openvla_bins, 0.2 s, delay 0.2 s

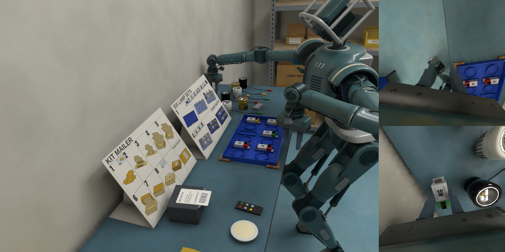R 160 -224 1980, 10 88 47, 82 19 -54, 32. L 386 68 1141, 10 88 47, -71 -27 65, 39. Base. Camera 1605, -10 -88 -47

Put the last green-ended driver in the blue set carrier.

131 116 109 127 119 124 60 128 128 128 128 128 128 90 128 128 128
